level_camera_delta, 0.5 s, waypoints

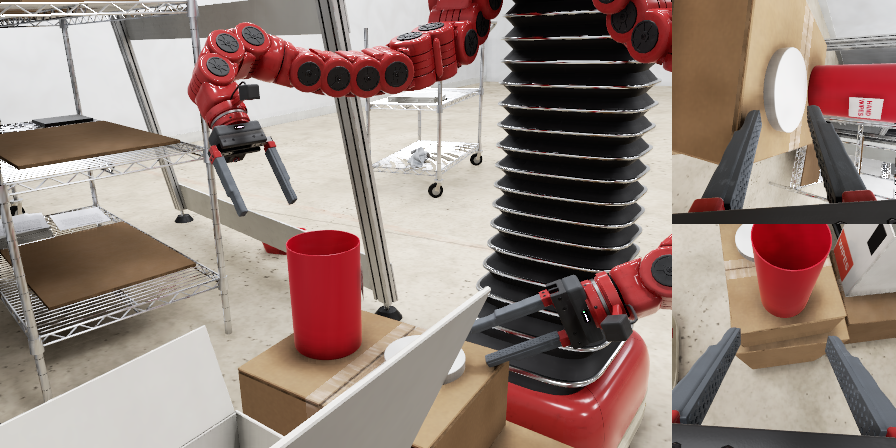R -121 257 893, 39 77 -51, -79 0 -61, 80. L 185 408 695, -90 42 14, -42 -91 6, 43. Camera 1010, -1 32 95, 100 4 0

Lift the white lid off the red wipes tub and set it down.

R500500501 L552426492500501500537
